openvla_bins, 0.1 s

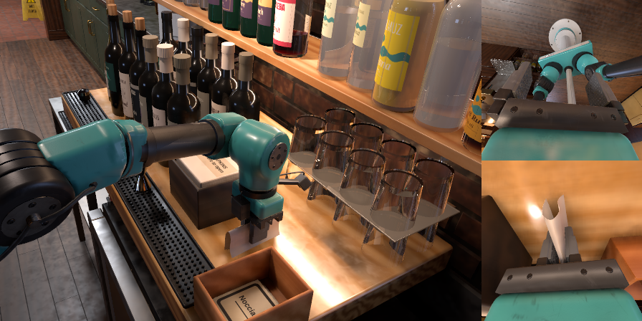R 27 140 827, -4 85 52, 58 44 -68, 14. L -530 -133 677, -4 85 52, 47 48 -74, 94. Camera 577, 4 -85 -52

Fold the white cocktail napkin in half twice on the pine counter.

128 128 128 128 128 128 25 128 128 128 128 128 128 255
